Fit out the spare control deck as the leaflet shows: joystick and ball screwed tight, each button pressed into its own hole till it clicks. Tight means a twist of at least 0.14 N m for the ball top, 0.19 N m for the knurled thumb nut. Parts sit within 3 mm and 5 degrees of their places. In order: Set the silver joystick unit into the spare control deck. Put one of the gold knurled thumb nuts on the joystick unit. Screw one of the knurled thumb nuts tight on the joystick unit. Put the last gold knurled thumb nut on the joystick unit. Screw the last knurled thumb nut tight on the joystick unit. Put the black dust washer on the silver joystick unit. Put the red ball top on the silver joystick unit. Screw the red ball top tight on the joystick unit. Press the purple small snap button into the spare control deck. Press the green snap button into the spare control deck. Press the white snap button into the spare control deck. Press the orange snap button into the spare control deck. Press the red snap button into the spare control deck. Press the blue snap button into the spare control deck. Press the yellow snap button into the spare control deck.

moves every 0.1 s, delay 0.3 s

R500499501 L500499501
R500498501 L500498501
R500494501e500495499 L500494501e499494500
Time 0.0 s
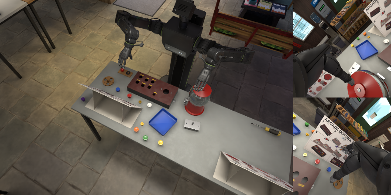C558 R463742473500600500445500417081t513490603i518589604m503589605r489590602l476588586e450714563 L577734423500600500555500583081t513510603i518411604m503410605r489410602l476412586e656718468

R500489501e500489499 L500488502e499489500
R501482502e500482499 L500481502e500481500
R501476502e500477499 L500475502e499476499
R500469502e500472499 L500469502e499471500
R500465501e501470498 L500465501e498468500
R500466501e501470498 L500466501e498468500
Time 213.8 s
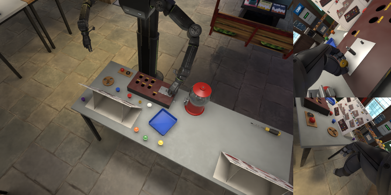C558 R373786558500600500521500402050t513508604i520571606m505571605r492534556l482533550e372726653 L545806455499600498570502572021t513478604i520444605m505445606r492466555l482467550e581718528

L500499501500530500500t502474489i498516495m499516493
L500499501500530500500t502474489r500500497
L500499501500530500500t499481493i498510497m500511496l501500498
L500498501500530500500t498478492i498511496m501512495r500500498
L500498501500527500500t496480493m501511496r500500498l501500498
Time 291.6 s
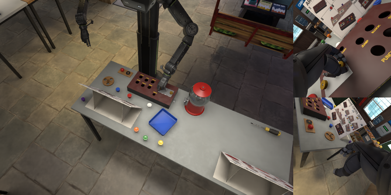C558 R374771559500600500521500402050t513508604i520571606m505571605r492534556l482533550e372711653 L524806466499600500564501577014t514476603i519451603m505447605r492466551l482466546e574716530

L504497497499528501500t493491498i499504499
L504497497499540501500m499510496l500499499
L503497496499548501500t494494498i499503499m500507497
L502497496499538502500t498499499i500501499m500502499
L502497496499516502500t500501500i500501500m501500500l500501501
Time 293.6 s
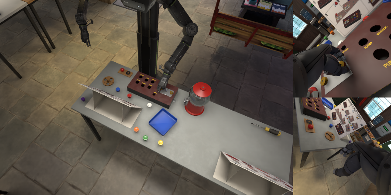C558 R374771559500600500521500402050t513508604i520571606m505571605r492534556l482533550e372711653 L524806466498600500546501589023t518478604i520445604m505440606r492466549l482466545e575718532

L505499501499438499500t498498499i500501500m500503499r499500504l500500503
Lt499493499i499502500m500504499r499500502
L501500502499490498500t500489497i499504499m500505498r500499499l500499500
L501500501500523499500t501485496i499506499m500506498r500500497l501500498
L501500500500548499500t502485496l501500498
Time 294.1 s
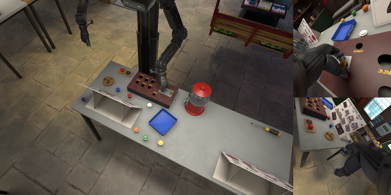C558 R373771559500600500521500402050t513508604i520571606m505571605r492534556l482533550e372711653 L526805464499600499467501595025t513480604i520442605m505442605r492467554l482468549e560738548

L501500500500563500500i500505499m500505499r500500498l501500498e552454473
L500500500500564500500r500500498l500500498
L501499500500557501500t500486496r500500498
L501499500500548501500i499502499r500500498l500500498
L501499500501542501500r500500498
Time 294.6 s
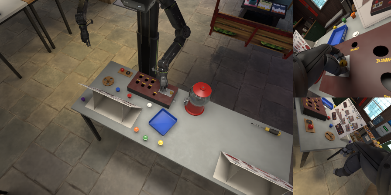C558 R373771559500600500521500402050t513508604i520571606m505571605r492534556l482533550e372711653 L526805465501600498505502600018t513477604i520446605m505445604r492466552l483467547e565735546

L501499500500535501500t502486496m500505498r500499498l500499498
L506498498500527500500i500502500
L508497496499521500500e495473473
L508497495499518500500r500499499l500499499e496490489
L505497496499517500500t497489497
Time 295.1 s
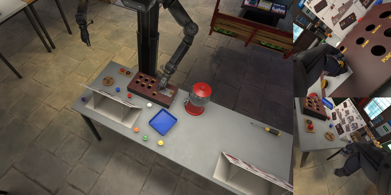C558 R374771559500600500521500402050t513508604i520571606m505571605r492534556l482533550e372711653 L524806466499600500563501578016t512476604i519448604m506446604r492466548l482467544e575716529

L504497496499518500500t495490497m499506498
L503498497499518501500t493490497i499503499r499499499l500499500
L503498496499519501500
L503498496499531501500
L503498496499544500500t491490497i500503499r500499500
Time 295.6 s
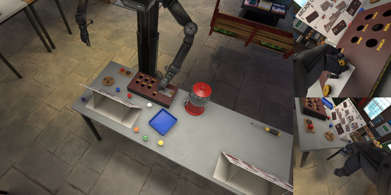C558 R373771559500600500521500402050t513508604i520571606m505571605r492534556l482533550e372711653 L526806466500600500580501560015t518474604i520448604m505445605r492465547l482466543e573711524

L503497496499542501500
L502497496499529502500t490491497
hold
L501498496499506501500
hold
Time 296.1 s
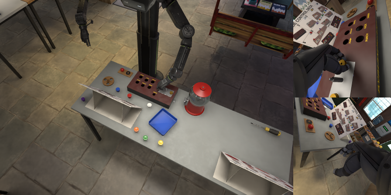C558 R373771559500600500521500402050t513508604i520571606m505571605r492534556l482533550e372711653 L526806466499600500598501521015t517473604i520447604m505444605r491464547l481465543e568717524

hold
hold
L501498496499498500500t494492497i499502499
L500498496499492500500t497497499i500501500m500503499
L501499496499474500500t500501500i500499500m500499500
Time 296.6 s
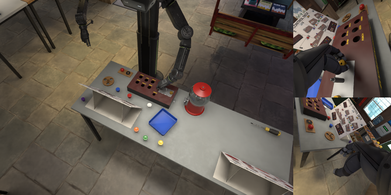C558 R373771559500600500521500402050t513508604i520571606m505571605r492534556l482533550e372711653 L527806466499600500599501512015t516474604i520448604m505444605r491464547l481465543e565719523

L501499496500458500500i500499500
L501499498500457501500t498501500i500498500m500498500
L500498500499465502500t498501500i500499500m500497500
L499498501499474502500t499501500i500499500m500497500
L499498501499480501500t499501500m500499500
